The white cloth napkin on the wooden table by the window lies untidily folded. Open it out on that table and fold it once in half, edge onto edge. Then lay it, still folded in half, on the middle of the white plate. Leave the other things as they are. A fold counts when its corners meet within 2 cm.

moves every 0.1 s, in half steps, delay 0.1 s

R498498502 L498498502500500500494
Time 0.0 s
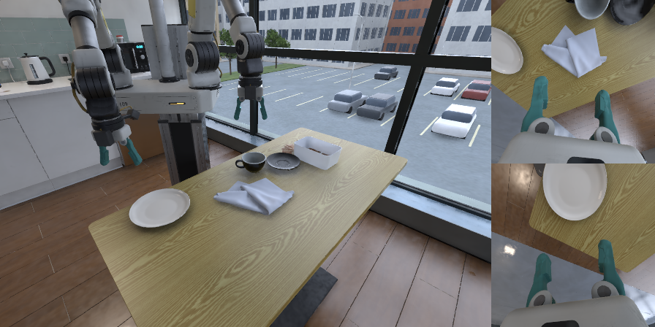C530 R417578384500600500600500498072e390479441 L503564428500600500600500498072e469458474

L502510508500506500500
L510528514500516500480
L519556527500530500500
L531584537500544500480
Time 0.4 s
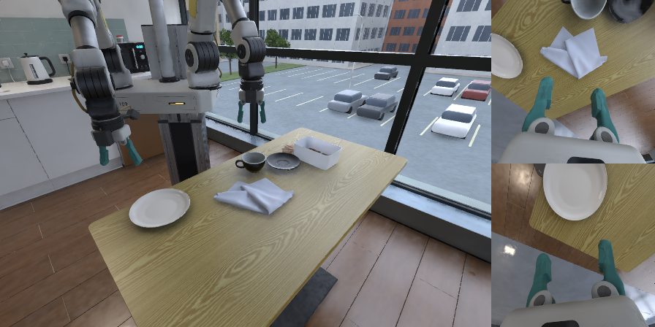C530 R417578384500600500600500498072e390479441 L505570430500600500599500488052e473459471

L537604547498554500500
L541612551498558498486
L541612551498558498500
L537610547500556498495
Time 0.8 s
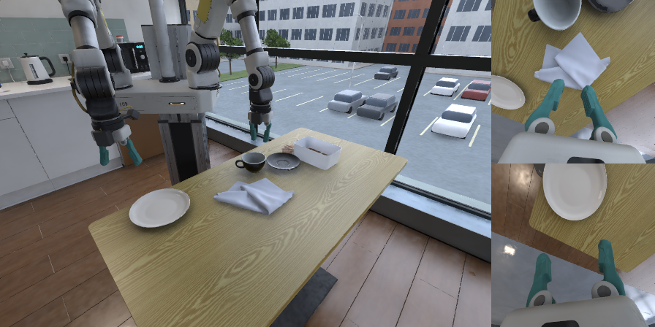C530 R417578384500600500600500498072e390479441 L513592439499600500588501452025e490468462

L529608541500548498500
L521604533498538498500
L513598524498526498500
L509594520498520498500
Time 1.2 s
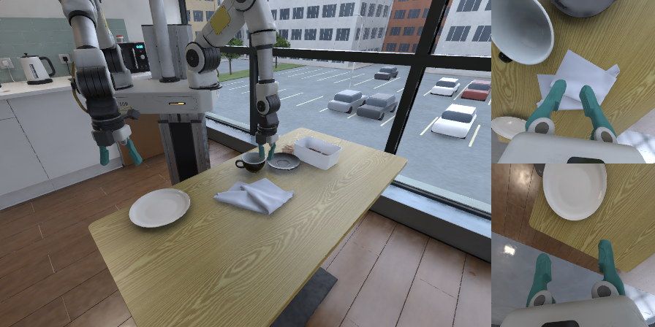C530 R417578384500600500600500498072e390479441 L518614446499600500571501430021e506485457

L506578514498514498500
L504558512500510498500
L502534508500506498500
hold
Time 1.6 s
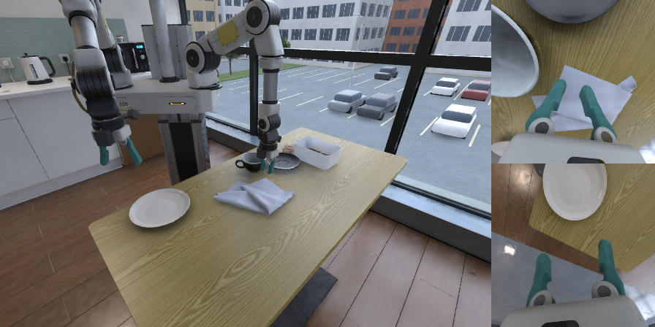C530 R417578384500600500600500498072e390479441 L519626448499600500566501425021e512496453

hold
hold
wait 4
L498496502
hold
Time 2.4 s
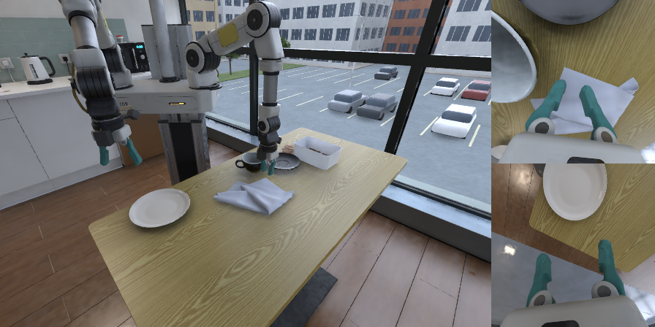C530 R417578384500600500600500498072e390479441 L519627448500600500566500425021e512497453

hold
hold
L496516502
L496534502
L496544500
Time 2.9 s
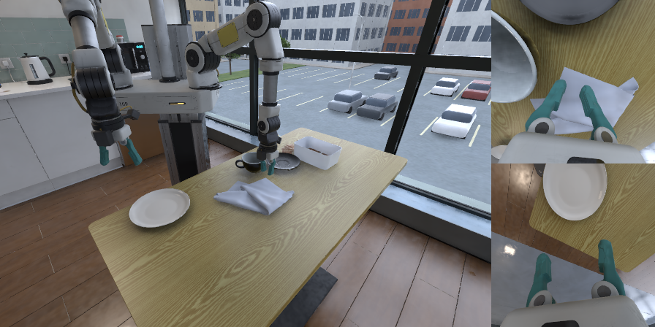C530 R417578384500600500600500498072e390479441 L519629448500600500566500425021e513500452

L498540500
L498524500
L498508502
hold
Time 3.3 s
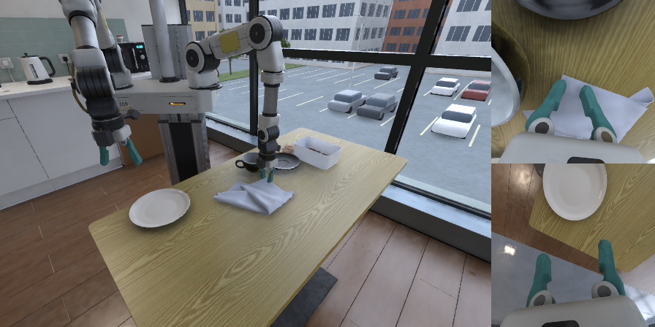C530 R417578384500600500600500498072e390479441 L519636448500600500566500425021e514505450

L498498502
hold
hold
L498500500
L498502502
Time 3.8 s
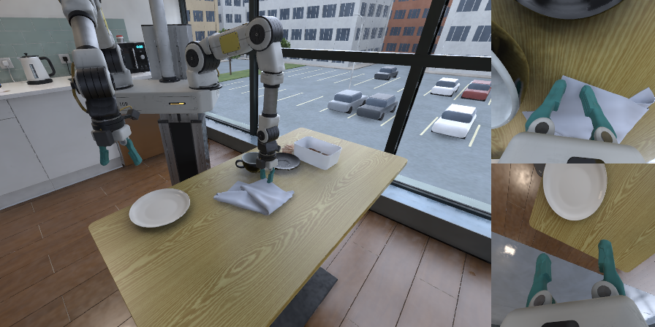C530 R417578384500600500600500498072e390479441 L519636448500600500566500425021e514506450

L498502502
L498502502
L498502500
hold
L500502502
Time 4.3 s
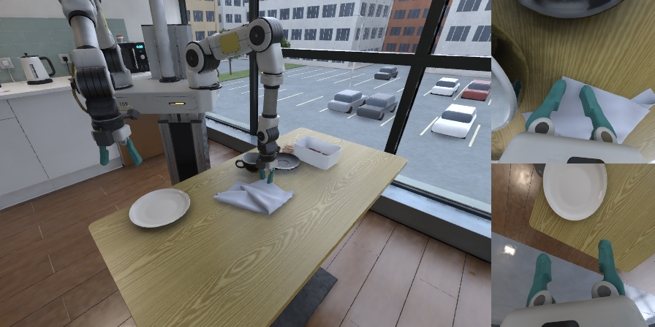C530 R417578384500600500600500498072e390479441 L519636448500600500566500425021e514506450

hold
hold
L500502500500500498490
L500502498500500498490
L502502496500500500490
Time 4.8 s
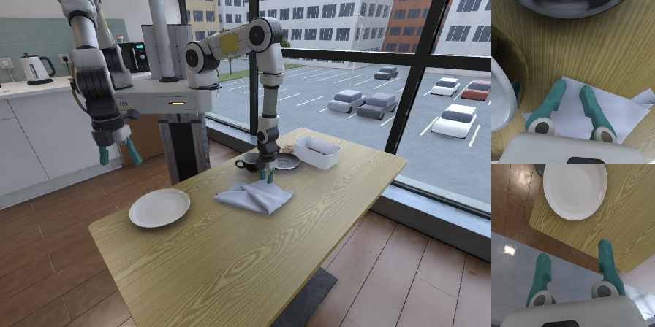C530 R417578384500600500600500498072e390479441 L519636448500600500566500425021e513506449

L504504494
L504502494498500500493
L504502496498500500494
L504502496
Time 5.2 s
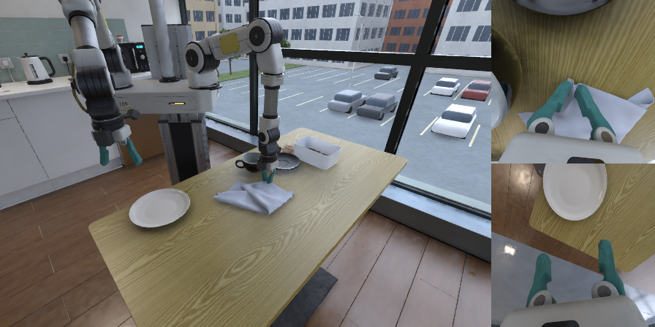C530 R417578384500600500600500498072e390479441 L520637446500600500566500425006e514507450

hold
hold
hold
L500502500
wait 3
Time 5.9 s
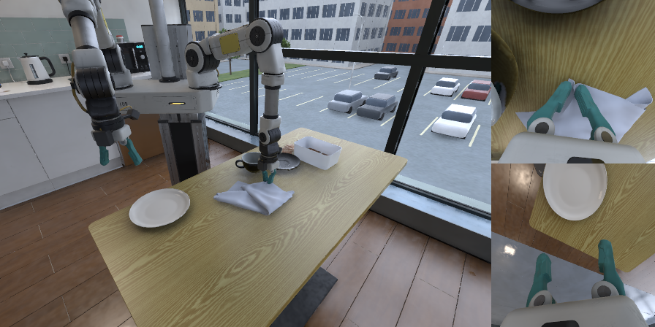C530 R417578384500600500600500498072e390479441 L520637446500600500566500425006e514507450

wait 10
R512502512500500500488 L504486496
R527506525500500500462 L508466490500498500500
R549510541 L512438482500496500500
R567514556500502500460 L517418476500494498500
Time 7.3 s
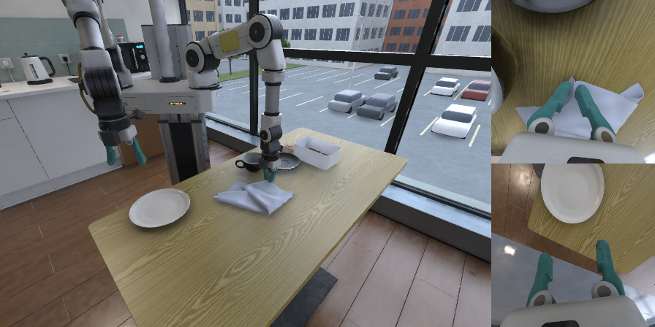C530 R423580388500600500600500498042e392479442 L522631444500600500567500425006e513501451

R580518568502506498479 L521416473500494498500
R588522574504510498500 L523428469498492498500
R600528581506518498500 L527440465496492496500
R606530583508522498500 L527450463494490494500
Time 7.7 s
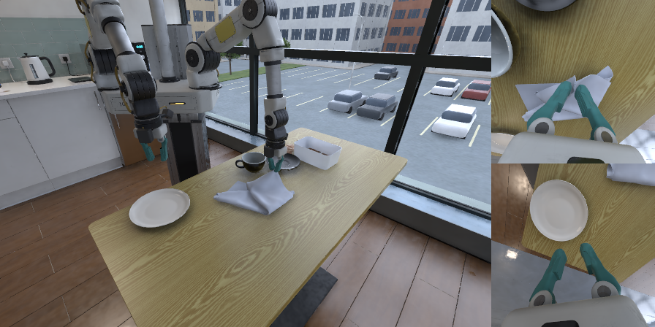C530 R441584402500600503600500491021e402481446 L527616437502600498570497429006e508489454

R608532587510524496500 L527456461492490492500
R606532587510524496500 L527458461492490492500
R604532587510524496500 L527458463492490494500
R604534587508524496500 L529458461492490494500
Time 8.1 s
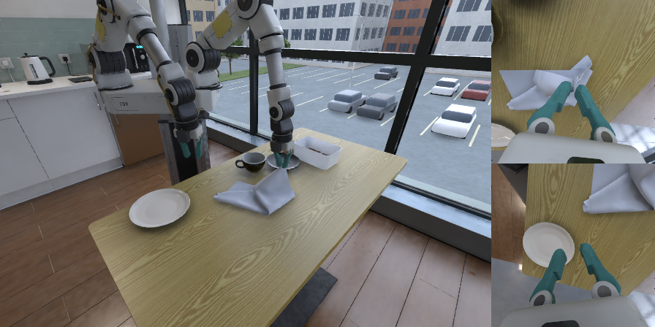C530 R462591419502600510597500475021e413488450 L532608429508600494575490434006e505485455

R596548579508522496500 L531466459492488494500
R584562570508520496500 L533476455494486494500
R570580562508518496500 L537486449494482496500
R561592556506516494500 L540492445492480496500
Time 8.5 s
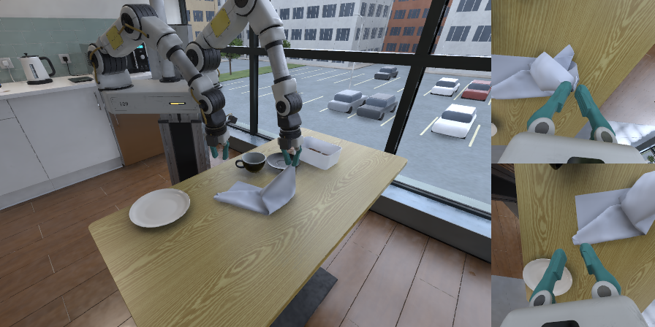C530 R480603433505599515592501461021e424501454 L540603420512599491580485442006e503484453

R555596551506514494500 L540496445492480496500
R551592547504514494500 L539498449492482498500
R541574537504510496500 L529498461492486498500
R529552527502508496500 L521496473494490498500
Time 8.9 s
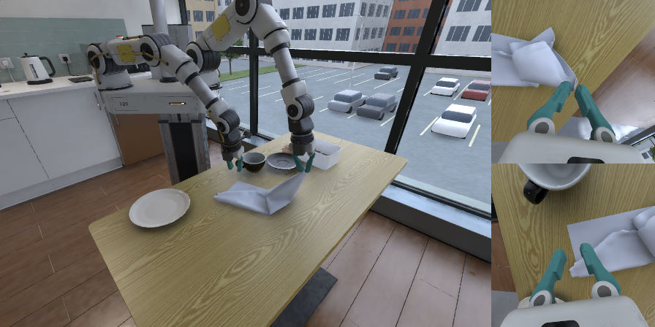C530 R490621442508598518588501453021e430519457 L547603410515598487587481454006e505489449

R514526514 L508496486
hold
R498500500
hold
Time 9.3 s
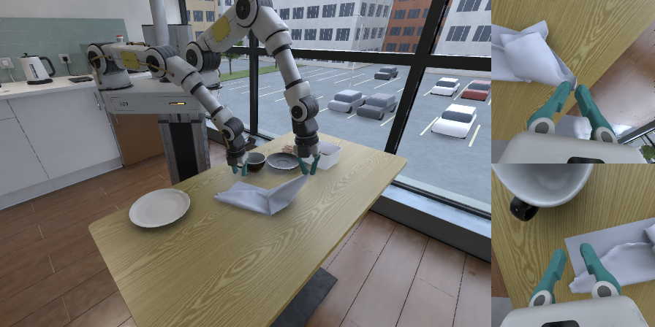C530 R492625444510598518588500452021e431524458 L549603408516598487587480456006e505490449

hold
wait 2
R496496502
hold
hold
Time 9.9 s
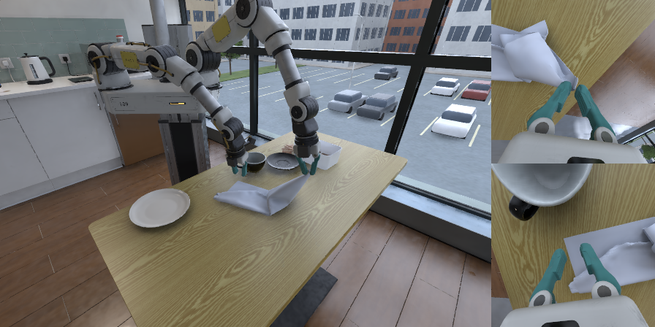C530 R492625444510598518588500452021e431523458 L549603408516598487587480456006e505490449

hold
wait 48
R500520504
R502542504
R502556506
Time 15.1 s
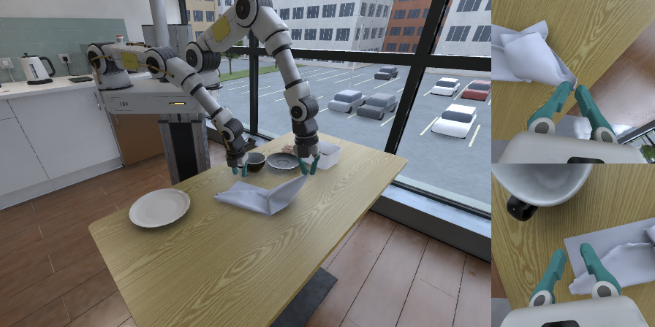C530 R492627444510598518588500452021e431525458 L549603408516598487587480456006e505490449

R502554506
R500536506
hold
hold
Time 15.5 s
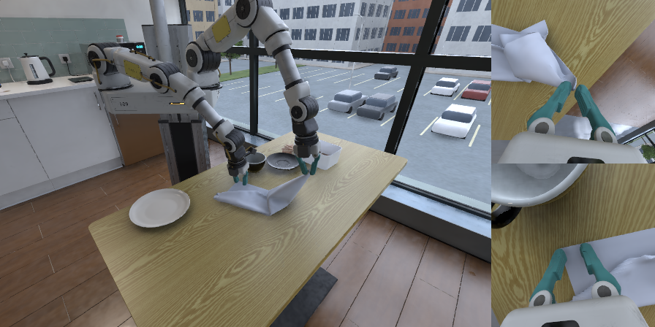C530 R493636445510598518588500452021e430537460 L549603408516598487587480456006e505490449

hold
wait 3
R498502502500500500490
R500502502500500500490
R500502502500500500490e492514492
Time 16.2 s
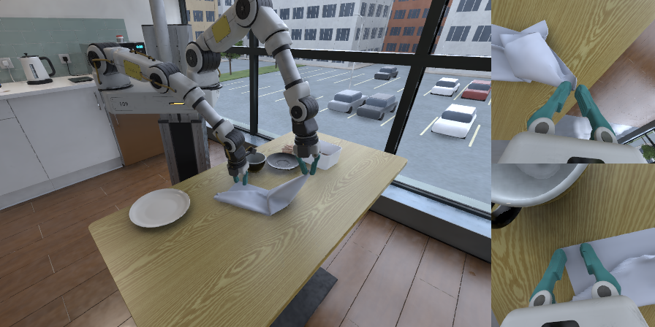C530 R493636445510598518588500452021e430537460 L549603408516598487587480456006e505490449

R498502502500500500497
R498500500e488510484
hold
R500500502e490514488
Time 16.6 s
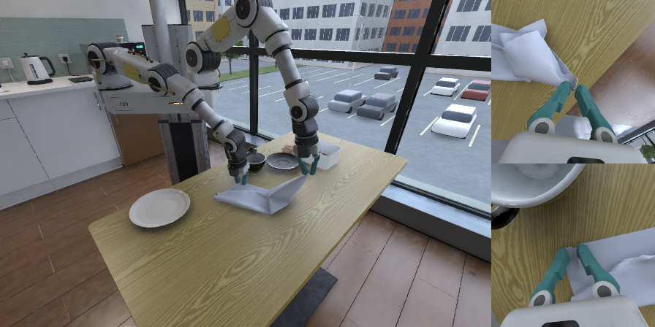C530 R493636444510598518588500452011e429539457 L549603408516598487587480456006e505491449

R500502502
Re486518488
R498502502500500498496
R498502502
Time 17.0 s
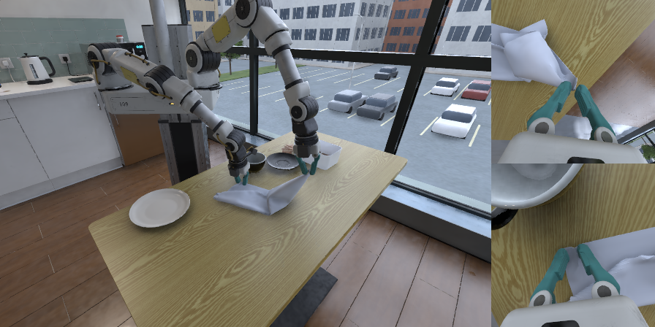C530 R494636444510598518588500452014e427540454 L549603408516598487587480456006e505490449

R498502502
hold
R498502502
R498502502500500500500
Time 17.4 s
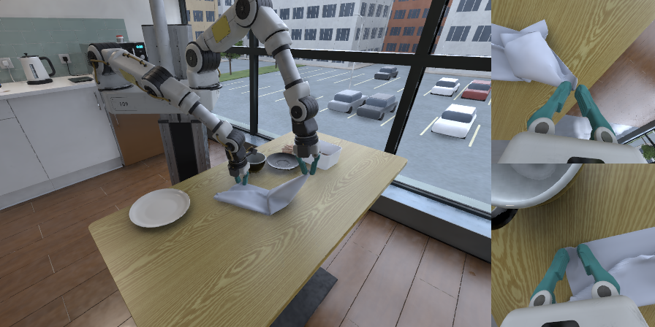C530 R494636444510598518587500452006e427541454 L549603408516598487587480456006e505491449

hold
hold
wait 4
R498500502500500500495
hold
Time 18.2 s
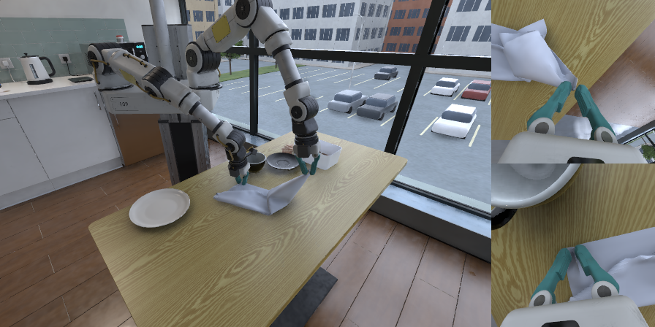C530 R494636444510598518587500451006e427541455 L549603408516598487587480456006e505490449

hold
hold
hold
hold
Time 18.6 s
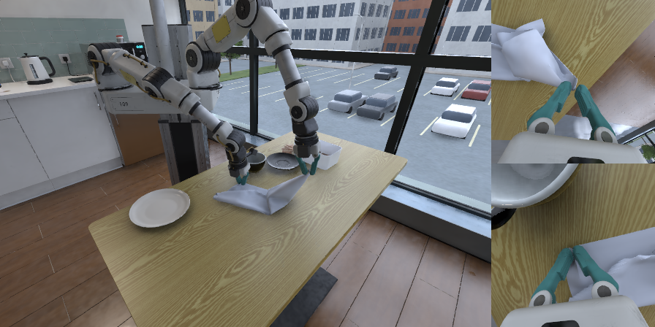C530 R494636444510598518587500451001e427541455 L549603408516598487587480456006e505490449

hold
hold
hold
hold
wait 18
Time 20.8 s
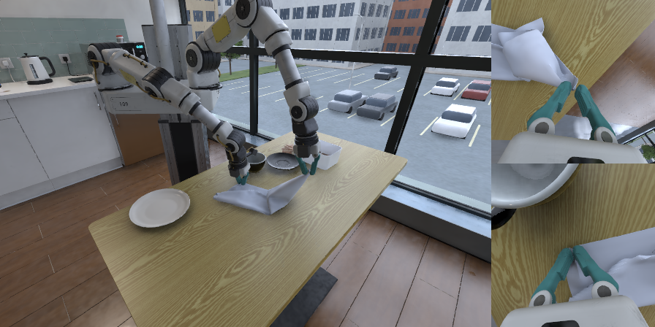C530 R494636444510598518587500451001e427541455 L549603408516598487587480456006e505490449

hold
hold
hold
hold
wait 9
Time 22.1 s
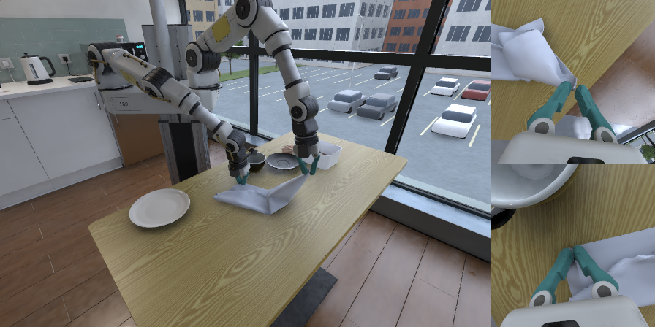C530 R494636444510598518587500451001e427541455 L549603408516598487587480456006e505490449

hold
hold
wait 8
R496478504492498496500 L500482502502498502500
R496450504484498494500 L500466502504496506500
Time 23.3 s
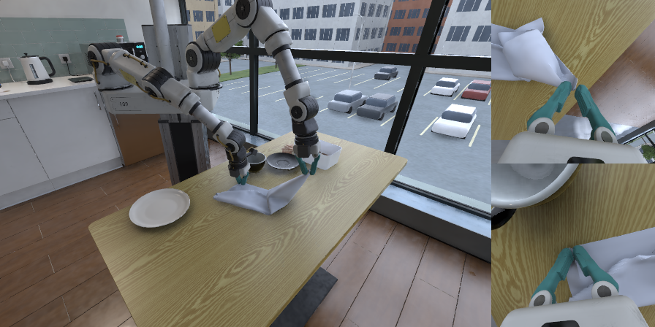C530 R494636444511598517588499452001e427539454 L549602408515598487588481456006e505490449

R492412500474498487500 L498442502508494510500
R486384496466496485500e500340504 L498424500508494512500
R478370485466494485500 L496414490506492510500
R471370473468492485500 L497414478502490506500
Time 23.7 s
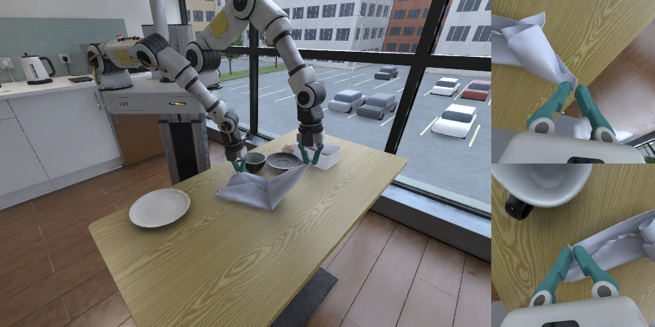C530 R492615443520598497588481456001e427508453 L549589407509599492591488459006e502484452

R461380453476492489500 L495420462494490500500
R454384439480490491500 L495422450488490494500
R450388431484490492500 L494424444486490492500
R448390431484490492500 L494424444484490492500
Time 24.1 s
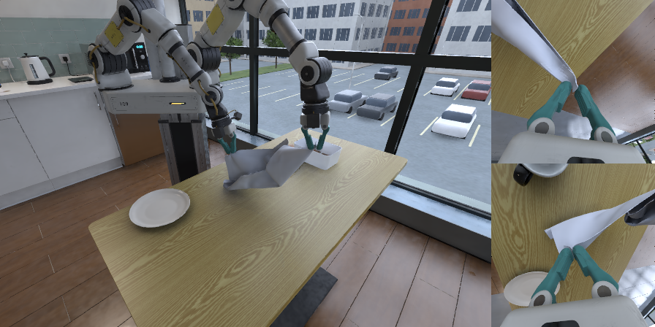C530 R483592432529595485588468466001e416486455 L548574398512598487593484466006e496478452

R450390429484490494500 L496424444484488492500
R452394425482490496500 L494428444482488492500
R456402413480490497500 L494434440482490492500
R461410401478490497500e438472484 L494436436480490493500
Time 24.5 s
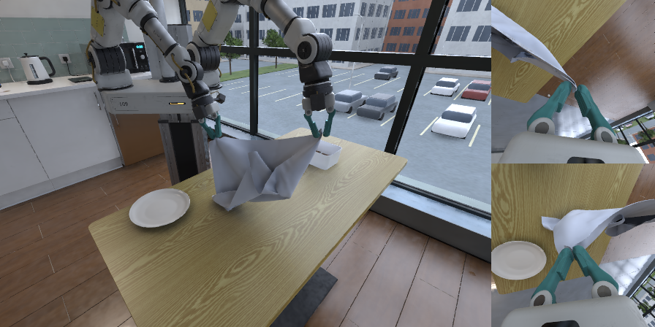C530 R474572417534591476589461476001e402474455 L547559386519595477594475476006e492475452

R465414393478490499500 L494438432480490493500
R465416391478492499500 L494440430478490493500
R467416389476492499500 L492440432478490493500
R465418391476492501500 L494442434478490495500
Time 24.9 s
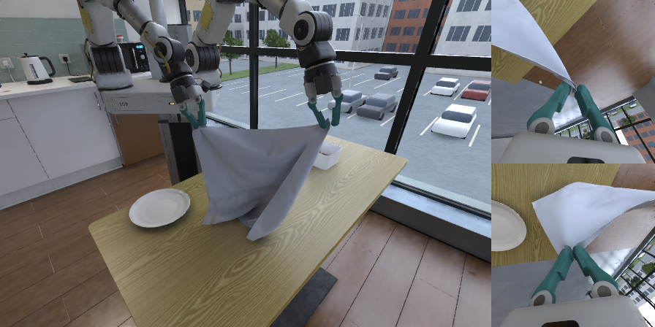C530 R468557398536587466590458486001e394471452 L546549373524591467594470485006e489475450

R469422387474492501500 L494444432478490495500
R471428385476492501500 L494450432478490497500
R477440379476494501500 L494456430478490497500
R481448373476494503500 L492462428478492497500
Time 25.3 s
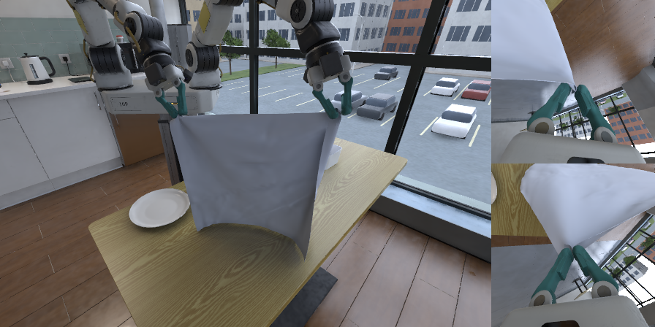C530 R462541372537580453591458500001e388473446 L545538357529584455594466498006e487478445

R486454370474494505500 L492466428476492497500
R489458378476494505500 L494470432476492499500
R491466404480496503500 L495476448482494500500
R492474434484498502500 L497482466488496500500
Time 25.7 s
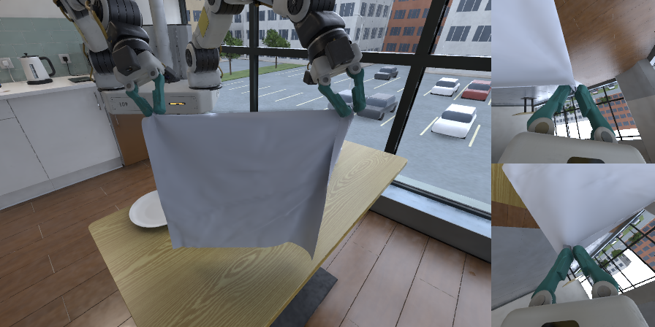C530 R460534349537575444592461509001e389482439 L544533345532578446594466507006e487482441

R495484468 L496488484492498500500
R498494492
hold
hold
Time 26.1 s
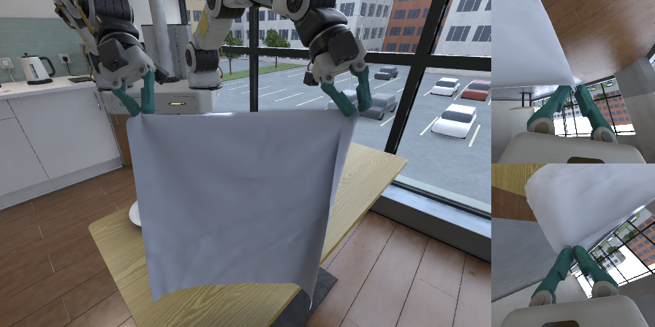C530 R459532343537572441592462511001e391487435 L544532341533576443594467510006e487485439

hold
hold
hold
R496498506 L498496504500500498500
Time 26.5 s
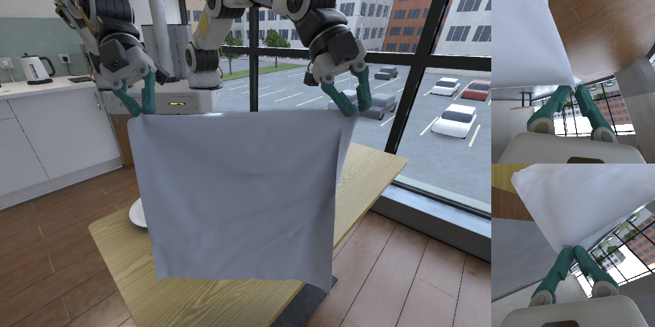C530 R459532343537572441592462511001e391487435 L544532341533576443594467510006e487485439

hold
L496496504
L496498504
hold
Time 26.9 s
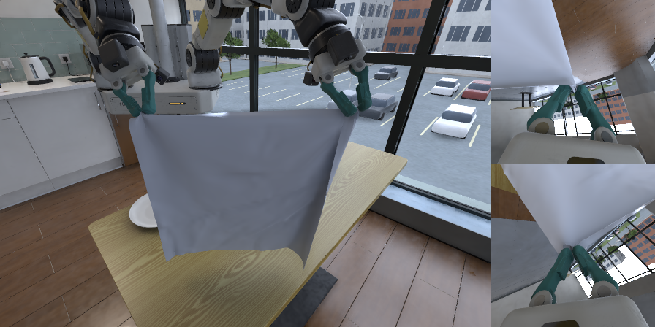C530 R459532343537572441592462511001e391487435 L544532341533575443594466510006e487484439

hold
hold
hold
hold
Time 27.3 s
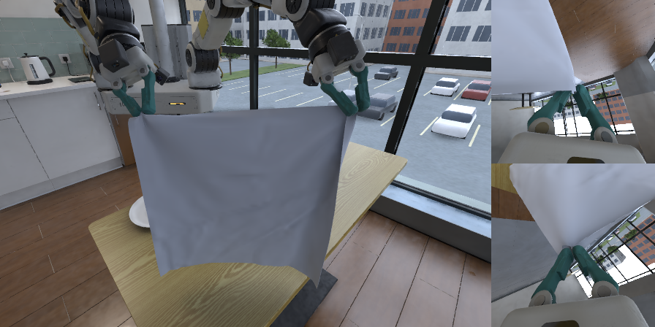C530 R459532343536572441592462511001e391487435 L544532341533575443594466510002e487484439

hold
hold
hold
hold
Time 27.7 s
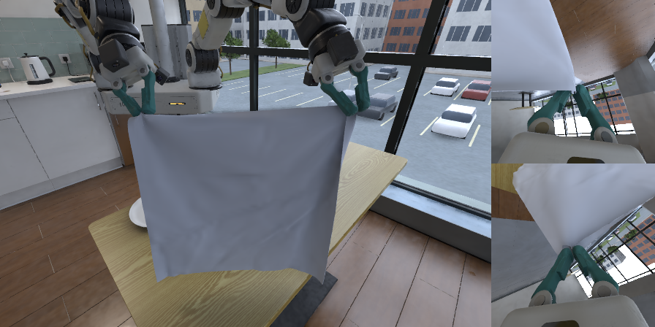C530 R459532343536572441592462511001e391487435 L544532341533575443594466510002e487484439

hold
hold
hold
hold
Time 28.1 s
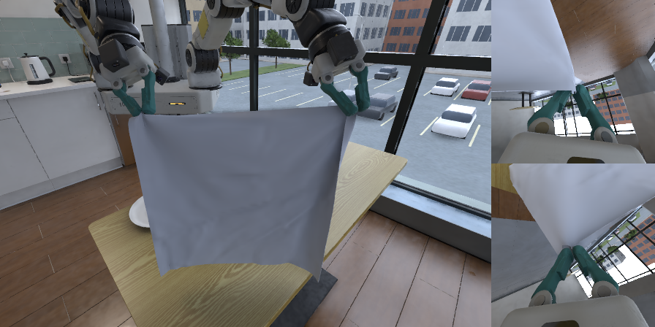C530 R459532343537572441592462511001e391487435 L544532341533575443594466510002e487484439

hold
hold
hold
hold
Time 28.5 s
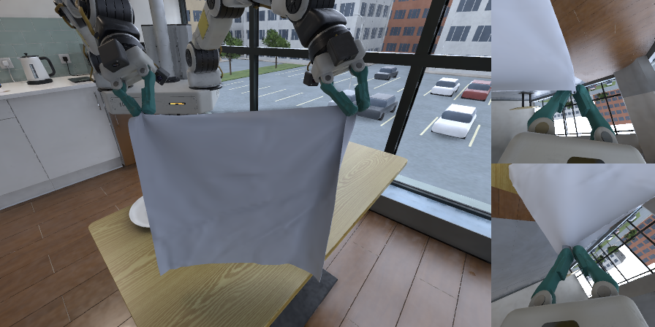C530 R459532343537572441592462511001e391487435 L544532341533575443594466510002e487484439

hold
R497512520502498502500 L497512520502500502500
R499530540506498502500 L497530542506500502500
R498550564512498504500e488480510 L498550566512500502500
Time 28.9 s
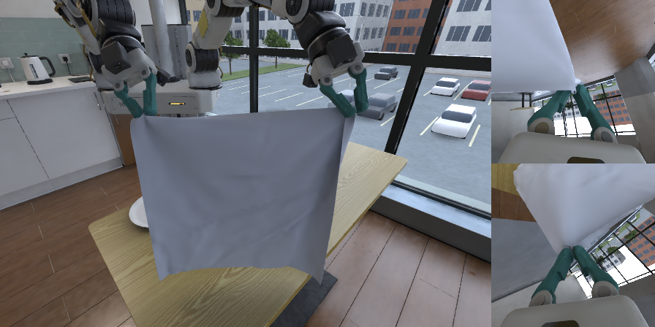C530 R459535346536573442592463511001e390485436 L544535344533577445594467509002e487482441

R500564582516498504500 L498564584516498504500
R499572594520498507500 L499572594518498506500
R499572598522498507500 L499574598520498507500
R499570598522498507500 L499572598520498507500
